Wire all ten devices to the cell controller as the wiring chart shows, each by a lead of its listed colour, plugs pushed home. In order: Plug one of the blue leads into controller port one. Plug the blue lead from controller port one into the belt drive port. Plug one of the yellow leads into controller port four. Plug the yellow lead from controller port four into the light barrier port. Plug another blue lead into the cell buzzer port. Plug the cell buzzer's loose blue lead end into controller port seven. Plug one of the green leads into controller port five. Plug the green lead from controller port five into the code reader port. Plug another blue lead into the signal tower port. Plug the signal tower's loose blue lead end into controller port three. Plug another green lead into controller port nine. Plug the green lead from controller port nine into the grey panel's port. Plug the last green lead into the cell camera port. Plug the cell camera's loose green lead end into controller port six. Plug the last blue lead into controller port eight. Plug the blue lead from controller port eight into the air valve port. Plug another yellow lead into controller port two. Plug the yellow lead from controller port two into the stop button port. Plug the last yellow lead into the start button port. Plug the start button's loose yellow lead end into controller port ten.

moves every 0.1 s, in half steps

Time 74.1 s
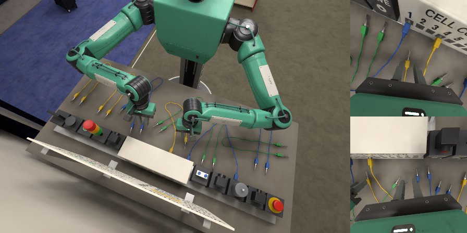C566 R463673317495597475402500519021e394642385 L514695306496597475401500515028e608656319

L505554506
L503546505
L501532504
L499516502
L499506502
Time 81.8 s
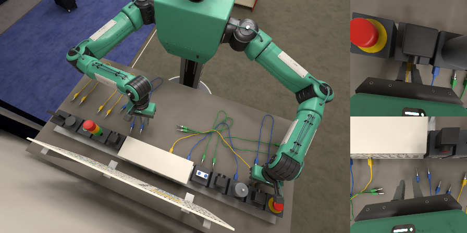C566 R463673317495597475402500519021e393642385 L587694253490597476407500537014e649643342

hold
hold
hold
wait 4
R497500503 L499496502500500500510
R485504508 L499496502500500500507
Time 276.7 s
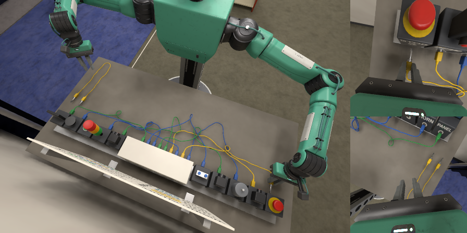C566 R392660386506597475403500477021e367626488 L609694255490597476407500537014e658638352

L495498488
L493498488
L493498488
L496496493
hold
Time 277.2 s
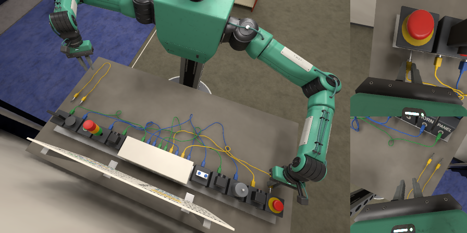C566 R392660386506597475403500477021e367626488 L608694252490597476407500537014e656639349

hold
hold
L496496493
L492496485
L491496483
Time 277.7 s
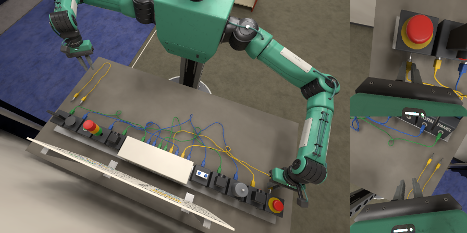C566 R392660386506597475403500477021e367626488 L607694251491597477407500537014e654640347

L490496478
L489498476
L491498476
L489500474
L491500476
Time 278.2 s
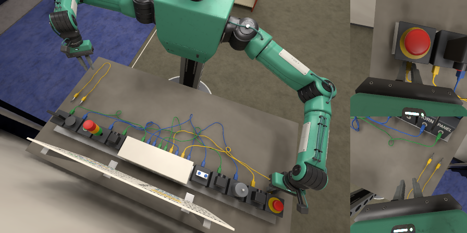C566 R392660386506597475403500477021e367626488 L606694246491597478407500537014e650641343

L493498483
L494498486
L496498493
L499498498
L498498499
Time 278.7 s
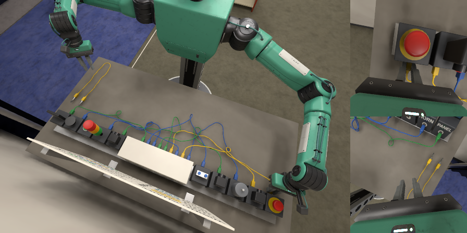C566 R392660386506597475403500477021e367626488 L606694246491597478407500537014e650642343

hold
hold
L499498502500500500500
hold
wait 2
L501498502500500500500
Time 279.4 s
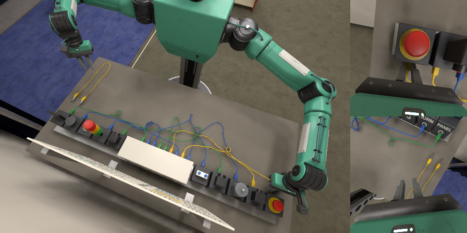C566 R392660386506597475403500477021e367626488 L606694246491597478407500537014e650641343

hold
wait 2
R488504498500506500500 L501498502500500500510
R473514492500514500500 L501498502500500500507
R449528482500526500500
R429540474500538500500
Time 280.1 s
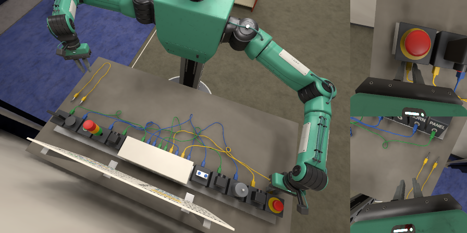C566 R386664384503597475401500487021e366627487 L606694246491597478407500537021e650641343

R411548469500546500500
R406552467500550500500 L499496502
R406554465499552502500 L499490502498500501500
R412554467499548502500 L499480502495500503500
R432550475499536502500 L501466509
